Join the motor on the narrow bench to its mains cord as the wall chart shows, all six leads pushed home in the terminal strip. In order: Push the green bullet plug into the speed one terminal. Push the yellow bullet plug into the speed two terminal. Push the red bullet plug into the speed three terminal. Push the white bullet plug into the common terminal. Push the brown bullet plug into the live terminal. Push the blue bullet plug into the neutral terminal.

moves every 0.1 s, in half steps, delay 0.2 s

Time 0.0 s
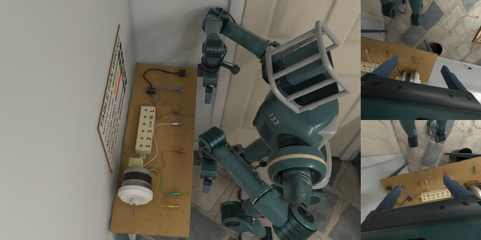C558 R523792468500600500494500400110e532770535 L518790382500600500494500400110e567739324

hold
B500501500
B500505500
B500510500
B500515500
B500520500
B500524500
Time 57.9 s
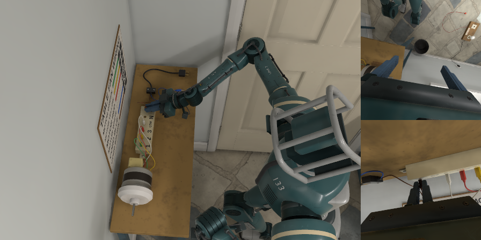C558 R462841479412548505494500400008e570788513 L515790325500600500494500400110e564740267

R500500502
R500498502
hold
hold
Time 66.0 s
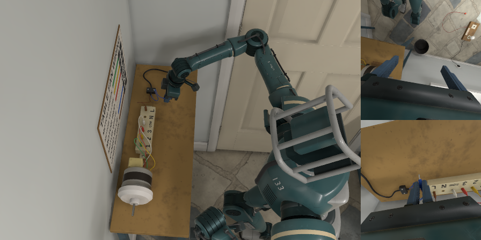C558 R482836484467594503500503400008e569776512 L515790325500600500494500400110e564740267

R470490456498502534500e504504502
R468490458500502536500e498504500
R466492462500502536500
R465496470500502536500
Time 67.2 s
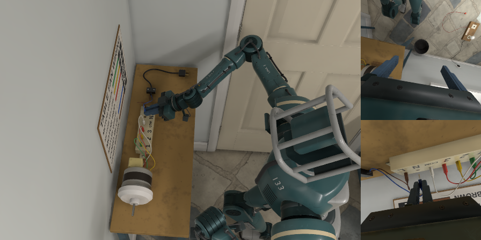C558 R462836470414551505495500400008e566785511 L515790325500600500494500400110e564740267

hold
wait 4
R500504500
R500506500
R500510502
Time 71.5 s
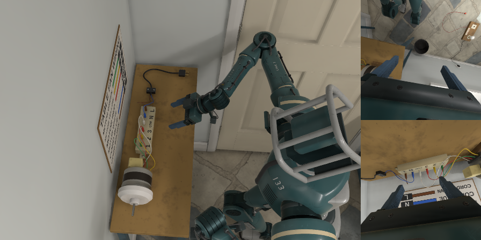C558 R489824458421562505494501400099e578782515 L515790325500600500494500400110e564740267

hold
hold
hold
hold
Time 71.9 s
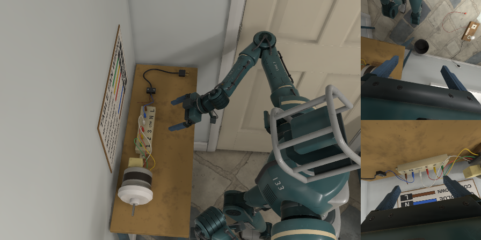C558 R489824458422562505494501400110e578782515 L515790325500600500494500400110e564740267

hold
hold
hold
hold
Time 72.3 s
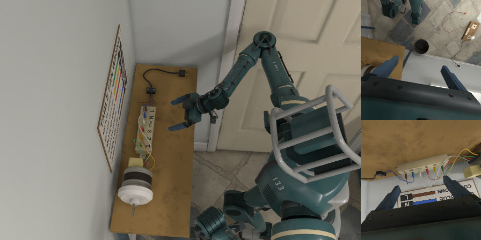C558 R489824458422562505494501400110e578782515 L515790325500600500494500400110e564740267

hold
hold
hold
hold
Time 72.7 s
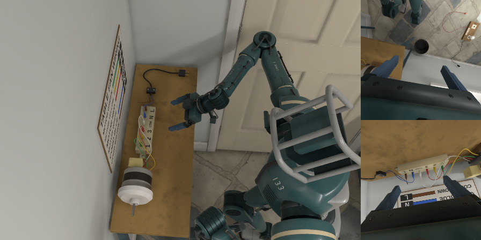C558 R489824458422562505494501400110e578782515 L515790325500600500494500400110e564740267

done
